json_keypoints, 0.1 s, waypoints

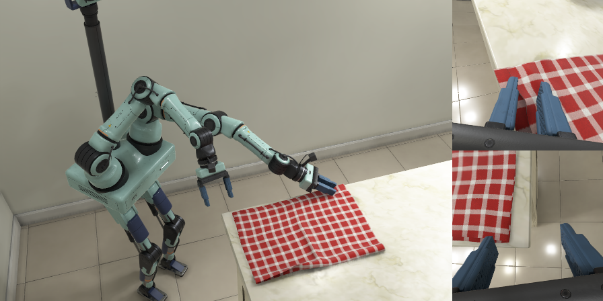R 461 -86 997, 45 -31 -84, -57 -82 0, 79. L 776 210 925, 87 27 -42, 31 -95 3, 26. Camera 1092 -1016 2235, -40 63 -67, 86 50 -4
{"right": {"points": [407.4, -48.1, 1097.3, 489.3, -44.8, 996.5, 432.4, -126.4, 996.7]}, "left": {"points": [672.1, 177.4, 975.0, 783.2, 188.0, 925.2, 769.0, 231.6, 923.9]}}

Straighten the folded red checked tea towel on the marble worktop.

{"right": {"points": [408.0, -48.0, 1096.7, 490.0, -45.1, 996.0, 432.9, -126.5, 996.3]}, "left": {"points": [672.1, 176.0, 973.1, 783.2, 186.5, 923.3, 768.9, 230.1, 922.0]}}
